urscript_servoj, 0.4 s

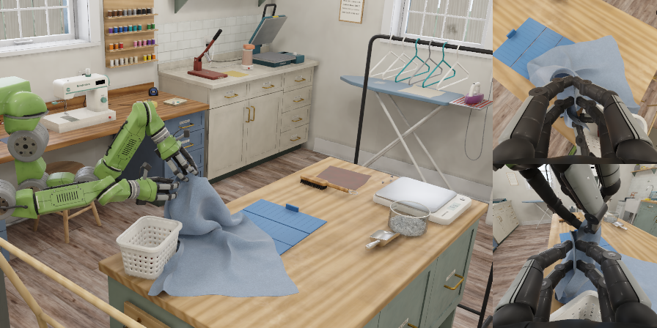R joints -58 29 63 5 58 -33 48, 416 519 1139, 17 96 -21, 99 -17 0, 1, tips 18 -9 149, 18 8 148, -18 7 149, -18 -8 149. L joints 49 2 80 66 67 -146 140, 448 565 1186, 50 35 -79, 57 -82 0, 0, tips 18 2 147, 18 -8 149, -18 -7 147, -18 9 147. Torso joints 713. Camera 1706 -711 1924, -58 73 -36, 77 64 5
servoj([-1.0161, 0.5006, 1.1056, 0.0839, 1.0104, -0.5820, 0.8365]) # right
rq_move(253) # right
set_thumb([0.018, -0.009, 0.149]) # right
set_index([0.018, 0.008, 0.148]) # right
set_middle([-0.018, 0.007, 0.149]) # right
set_ring([-0.018, -0.008, 0.149]) # right
servoj([0.8551, 0.0359, 1.4042, 1.1584, 1.1751, -2.5398, 2.4504]) # left
rq_move(255) # left
set_thumb([0.018, 0.002, 0.147]) # left
set_index([0.018, -0.008, 0.149]) # left
set_middle([-0.018, -0.007, 0.147]) # left
set_ring([-0.018, 0.009, 0.147]) # left
set_torso([0.713])

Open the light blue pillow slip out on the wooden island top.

rq_move(254) # right
set_thumb([0.018, 0.031, 0.121]) # right
set_index([0.018, -0.039, 0.109]) # right
set_middle([-0.018, -0.040, 0.109]) # right
set_ring([-0.018, 0.039, 0.109]) # right
servoj([0.8554, 0.0356, 1.4054, 1.1575, 1.1765, -2.5406, 2.4509]) # left
set_thumb([0.018, -0.021, 0.132]) # left
set_index([0.018, 0.029, 0.124]) # left
set_middle([-0.018, 0.026, 0.125]) # left
set_ring([-0.018, -0.025, 0.125]) # left
